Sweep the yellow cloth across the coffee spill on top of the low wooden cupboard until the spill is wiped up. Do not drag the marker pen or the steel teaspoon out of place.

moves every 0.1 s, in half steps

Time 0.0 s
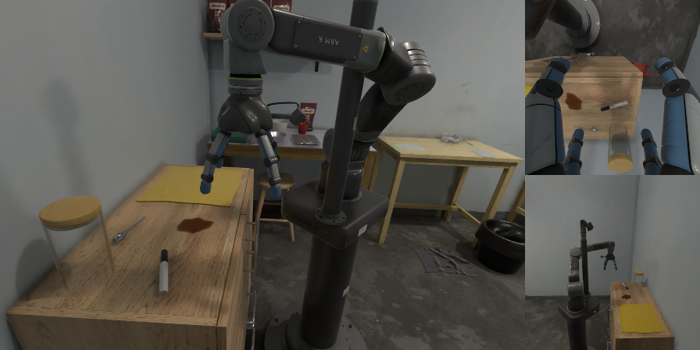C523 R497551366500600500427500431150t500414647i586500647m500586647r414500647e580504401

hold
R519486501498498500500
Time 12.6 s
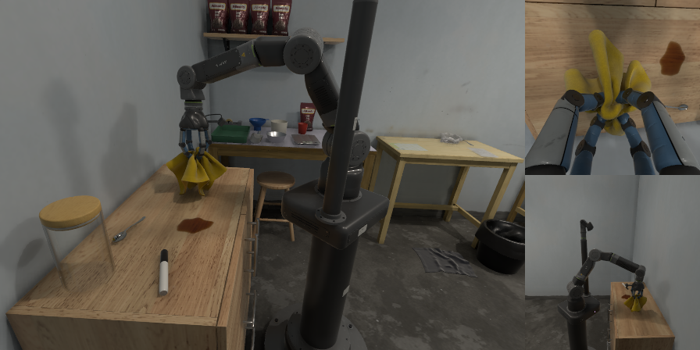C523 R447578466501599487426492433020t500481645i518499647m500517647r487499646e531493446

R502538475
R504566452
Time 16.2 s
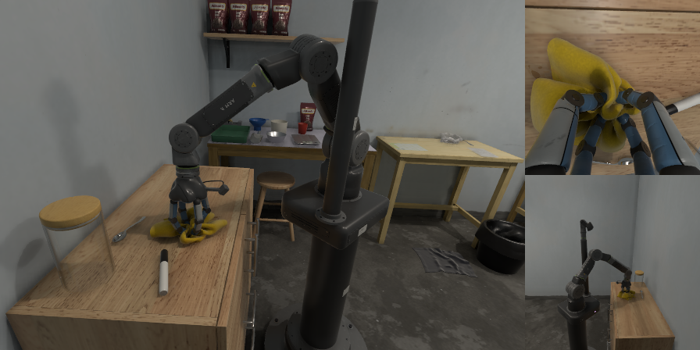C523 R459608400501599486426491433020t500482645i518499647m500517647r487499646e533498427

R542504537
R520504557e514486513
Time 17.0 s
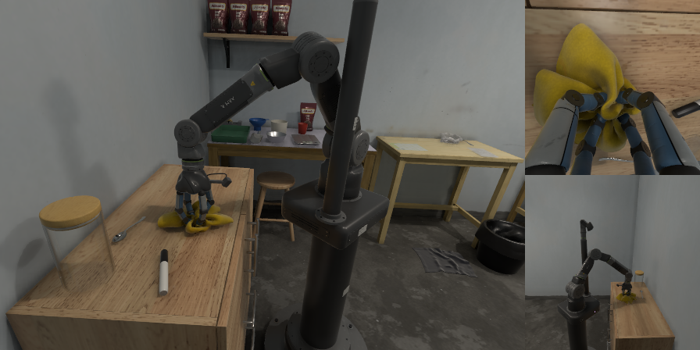C523 R458608413502599486426491433020t500481645i518499647m500517647r487499646e534497427

hold
hold
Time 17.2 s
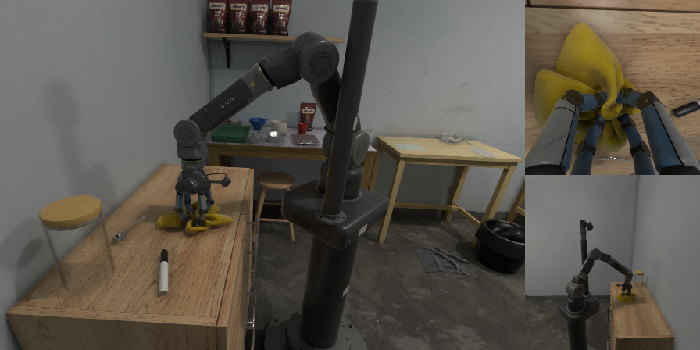C523 R458608413502599486426491433020t500481645i518499647m500517647r487499646e534498427

R497482513
R495458522
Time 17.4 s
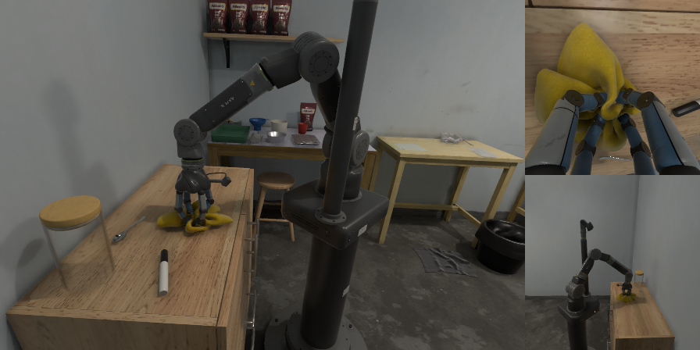C523 R458607413501599486426492433020t500481645i518499647m500517647r487499646e534497427

R494422534
R494398541e531466542
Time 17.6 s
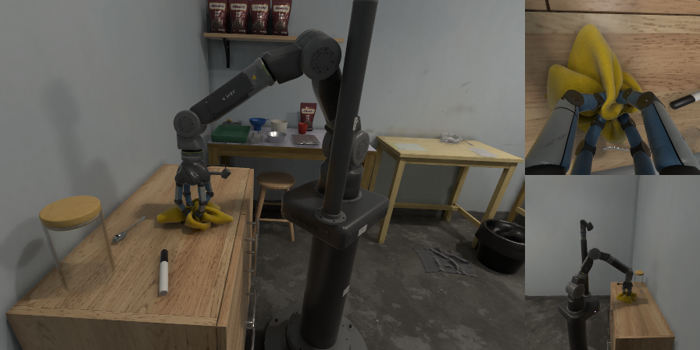C523 R457601416501599486426491433020t500481645i518499647m500517647r487499646e536496429

R493384555
R491384570
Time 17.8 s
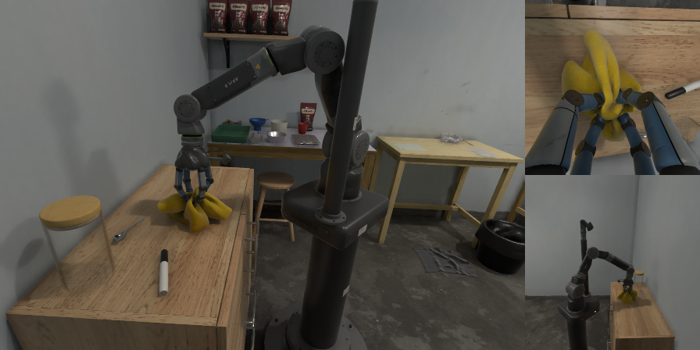C523 R457591421501599486426491433020t500481645i518499647m500517647r487499646e539492433

R483400591
R480422610
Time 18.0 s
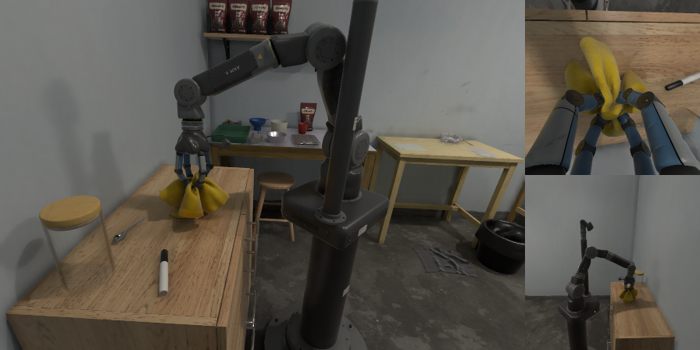C523 R455583428501599486426491433020t500481645i518499647m500517647r487499646e541490437

R474454626
R472478635
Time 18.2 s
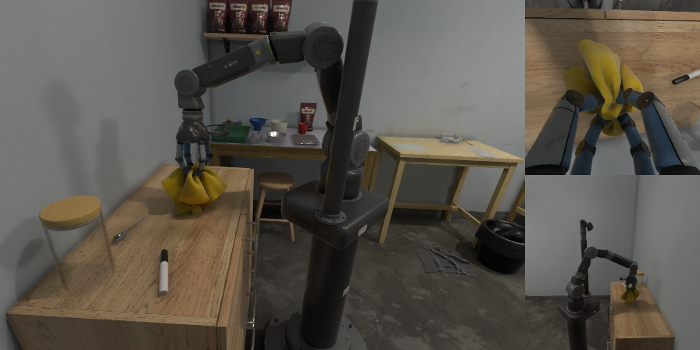C523 R453579438501599486426491433020t500481645i518499647m500517647r487499646e540490440

R470494637
R471502639
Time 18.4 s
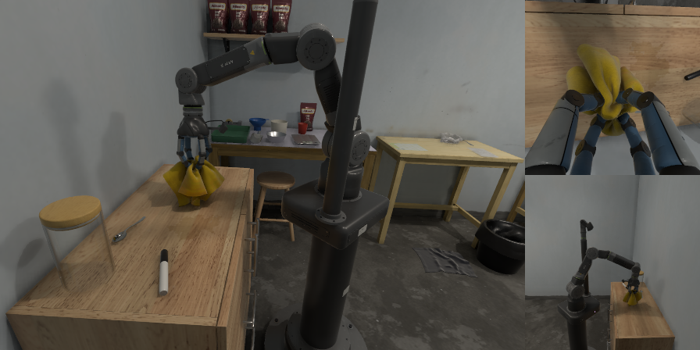C523 R451579450501599486426492433020t500481645i518499647m500517647r487499646e537490442

R468506638
R468512638
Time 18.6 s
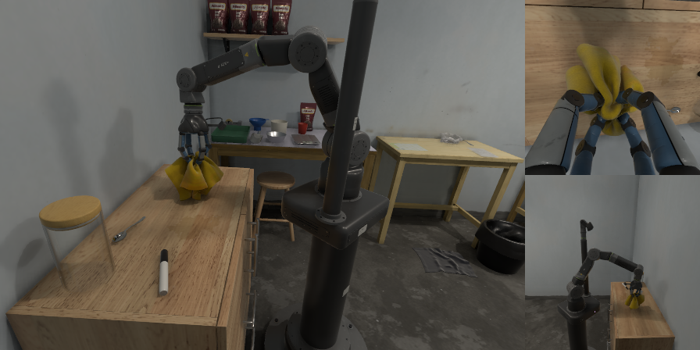C523 R448579461502599486426492433020t500481645i518499647m500517647r487499646e533492444

R470526629
R475542617
